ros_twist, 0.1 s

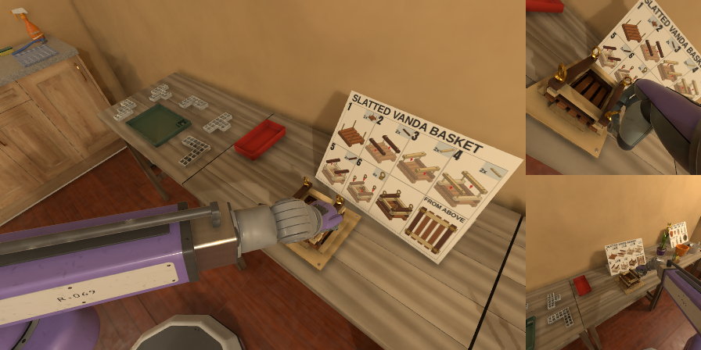R 556 -331 878, 0 0 -100, 99 -14 0, 0, tips 16 43 102, 20 50 101, 7 32 74, -8 28 68, -16 30 59. Base. Camera 228 -480 1485, 51 45 -73, 54 -83 -14

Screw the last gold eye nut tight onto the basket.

twist: {linear: {x: -0.003, y: 0.004, z: -0.004}, angular: {x: 0.02, y: 0.04, z: -1.18}}
gripper: {position: 0.000}
thumb: {thumb_x: 0.000, thumb_y: 0.000, thumb_z: 0.000}
index: {index_x: 0.000, index_y: 0.000, index_z: 0.000}
middle: {middle_x: 0.000, middle_y: 0.000, middle_z: 0.000}
ring: {ring_x: 0.000, ring_y: 0.000, ring_z: 0.000}
little: {little_x: 0.000, little_y: 0.000, little_z: 0.000}
cmd_vel: {linear: {x: 0.000, y: 0.000}, angular: {z: 0.00}}
